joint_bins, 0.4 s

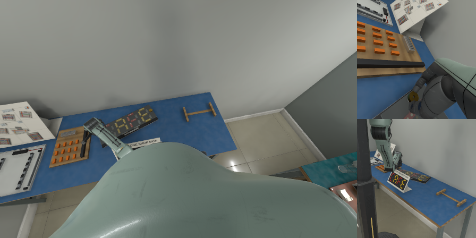R joints -39 27 72 4 -61 -6, 590 455 53, 0 1 -100, 72 70 1, 11, tips 16 36 148, 23 77 150, 8 54 83, -13 51 75. Torso joints 698. Base. Camera 95 -17 863, 50 -14 -86, -26 -96 0

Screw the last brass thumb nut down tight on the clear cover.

128 128 128 128 128 128 37 126 116 130 127 139 130 128 128 128 128 128 128 128 128 128 128
